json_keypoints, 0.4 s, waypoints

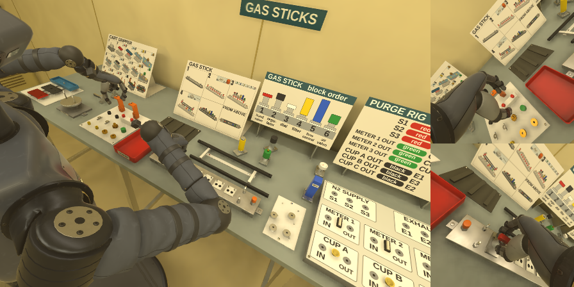R 456 55 912, 1 0 -100, 97 23 1, 17, tips 15 32 124, 25 63 125, 6 65 125, -10 42 56, -22 42 51. L 400 391 1034, -1 0 -100, -100 0 1, 43, tips 15 -18 125, 23 -76 126, 6 -75 125, -10 -40 66, -21 -39 59. Base. Camera 117 -455 1520, 56 49 -66, 71 -70 8
{"right": {"points": [455.0, 55.6, 1032.4, 437.9, 51.2, 912.3, 473.9, 59.6, 912.6], "thumb": [14.6, 31.9, 123.9], "index": [24.6, 62.5, 125.1], "middle": [5.9, 65.0, 124.8], "ring": [-10.4, 42.3, 56.1], "little": [-21.8, 41.9, 50.9]}, "left": {"points": [401.1, 390.7, 1154.1, 368.9, 390.6, 1034.3, 431.7, 390.7, 1033.9], "thumb": [15.0, -17.7, 124.6], "index": [23.3, -75.6, 125.8], "middle": [6.1, -75.3, 125.2], "ring": [-9.8, -40.3, 66.0], "little": [-21.0, -39.4, 59.2]}, "base": [0.0, 0.0, 0.000]}

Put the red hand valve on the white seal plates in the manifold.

{"right": {"points": [455.1, 55.8, 1032.4, 436.4, 51.0, 912.2, 475.6, 60.1, 912.5], "thumb": [14.8, 29.2, 124.1], "index": [24.6, 64.8, 125.1], "middle": [6.0, 67.1, 124.8], "ring": [-10.1, 41.9, 56.4], "little": [-21.2, 41.4, 51.1]}, "left": {"thumb": [14.3, -18.3, 124.7], "index": [23.4, -75.5, 125.8], "little": [-20.7, -39.3, 59.3]}}
